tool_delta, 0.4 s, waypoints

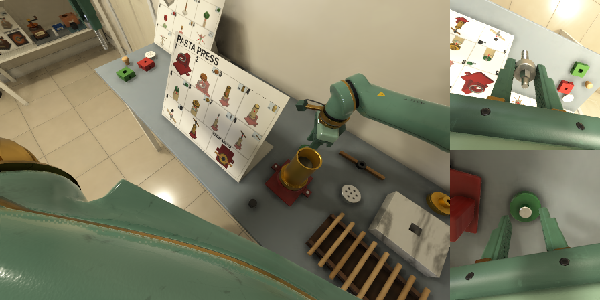R 286 493 315, -1 100 0, 29 0 96, 38. L -312 200 466, 0 100 0, -82 0 57, 27. Base. Camera 549, 0 86 51, 100 0 0

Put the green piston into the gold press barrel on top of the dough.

R499501528 L499500500500500500473 B500500500
